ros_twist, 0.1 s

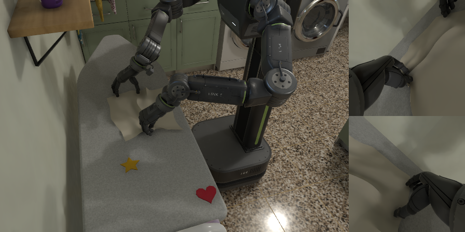R 604 157 892, 1 0 -100, 100 -9 1, 68, tips 12 -1 104, 18 79 106, 4 81 105, -11 79 102, -23 80 90. L 561 374 891, 1 0 -100, -100 9 -1, 0, tips 17 -40 103, 18 -51 105, 4 -34 103, -11 -40 103, -23 -41 92. Camera 656 1025 1563, -20 -70 -69, -96 28 -1

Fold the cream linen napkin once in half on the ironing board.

right_twist: {linear: {x: 0.016, y: -0.001, z: 0.001}, angular: {x: 0.00, y: 0.00, z: 0.00}}
right_gripper: {position: 0.034}
right_thumb: {thumb_x: 0.000, thumb_y: 0.115, thumb_z: -0.018}
right_index: {index_x: 0.000, index_y: -0.065, index_z: 0.000}
right_middle: {middle_x: 0.000, middle_y: -0.041, middle_z: 0.004}
right_ring: {ring_x: 0.000, ring_y: 0.000, ring_z: 0.000}
right_little: {little_x: 0.000, little_y: 0.000, little_z: 0.000}
left_twist: {linear: {x: 0.000, y: 0.000, z: 0.000}, angular: {x: 0.00, y: 0.00, z: 0.00}}
left_gripper: {position: 0.000}
left_thumb: {thumb_x: 0.000, thumb_y: 0.000, thumb_z: 0.000}
left_index: {index_x: 0.000, index_y: 0.000, index_z: 0.000}
left_middle: {middle_x: 0.000, middle_y: 0.000, middle_z: 0.000}
left_ring: {ring_x: 0.000, ring_y: 0.000, ring_z: 0.000}
left_little: {little_x: 0.000, little_y: 0.000, little_z: 0.000}
